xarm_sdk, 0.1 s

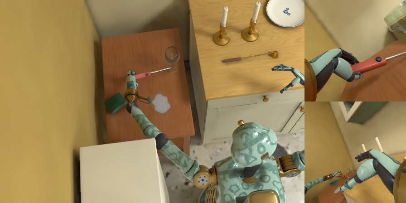R 402 -180 1013, -14 97 -18, 91 20 37, 81, tips 13 -10 103, 18 89 104, 3 90 105. L 595 433 833, 63 -11 -77, -77 -14 -62, 24, tips 9 -20 104, 19 -56 105, 4 -58 106. Camera -262 292 2499, 40 4 -92, -10 -99 -8
right.set_servo_cartesian([401.9, -180.0, 1013.2, 115.5, -66.0, 164.7])
right.set_gripper_position(850)
right.move_thumb(12.6, -10.3, 103.3)
right.move_index(17.8, 89.0, 104.3)
right.move_middle(3.4, 89.5, 105.3)
left.set_servo_cartesian([595.4, 432.7, 832.9, -141.1, -10.1, -87.5])
left.set_gripper_position(255)
left.move_thumb(9.1, -20.3, 103.8)
left.move_index(18.6, -56.0, 105.3)
left.move_middle(4.0, -58.0, 105.6)

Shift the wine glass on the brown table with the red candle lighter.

right.set_servo_cartesian([402.0, -180.0, 1013.2, 115.5, -65.9, 164.7])
right.move_thumb(12.6, -10.2, 103.3)
left.set_servo_cartesian([587.1, 445.8, 849.9, -144.6, -7.3, -85.5])
left.set_gripper_position(98)
left.move_thumb(13.3, -44.1, 95.9)
left.move_index(16.6, -39.5, 99.3)
left.move_middle(3.3, -49.5, 103.3)
